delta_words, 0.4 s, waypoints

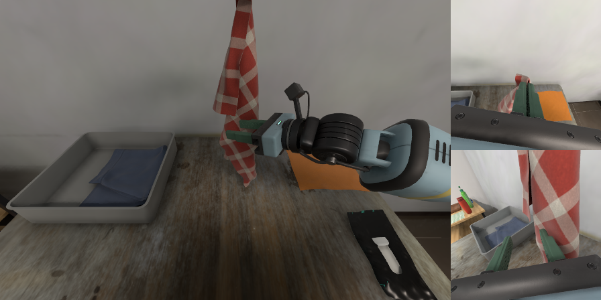R 31 237 361, -78 26 56, 58 0 81, 50. L 27 -36 391, 22 53 82, 97 0 -25, 2. Base. Head 0 40. Camera 1270, 0 64 76, 100 0 0

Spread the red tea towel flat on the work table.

R left 5 up 1 away 26 tipaway 0 L right 0 tipaway 0 close 2 B500500500 E501500
